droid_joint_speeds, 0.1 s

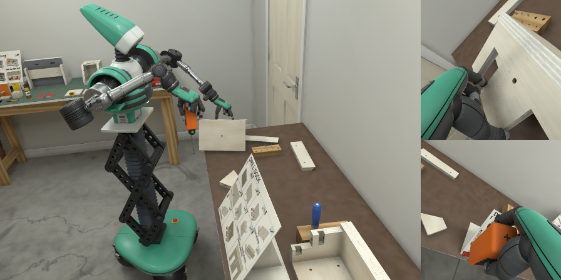R joints 54 94 -30 124 -92 75 -152, 402 -345 418, 0 -1 -100, 100 9 0, 34, tips 2 19 123, 24 65 125, 7 70 126, -10 43 55, -22 42 51. L joints 58 73 -86 117 34 -47 65, 443 262 110, 0 -3 -100, -100 2 0, 55, tips 15 0 125, 14 -96 126, 7 -45 63, -10 -43 56, -22 -42 51. Torso joints 399. Base. Camera 707 -1539 971, -17 86 -48, 98 15 -8

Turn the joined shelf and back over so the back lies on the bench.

[0.00, 0.01, 0.00, 0.00, 0.01, -0.01, 0.00, 0.80, 0.000, 0.000, 0.000, 0.000, 0.000, 0.000, 0.000, 0.000, 0.000, 0.000, 0.000, 0.000, 0.000, 0.000, 0.000, 0.10, -0.20, 0.03, 0.20, -0.18, -0.70, 0.07, 0.59, 0.000, 0.000, 0.000, 0.000, 0.000, 0.000, 0.000, 0.000, 0.000, 0.000, 0.000, 0.000, 0.000, 0.000, 0.000, 0.000, 0.000, 0.000, 0.00]
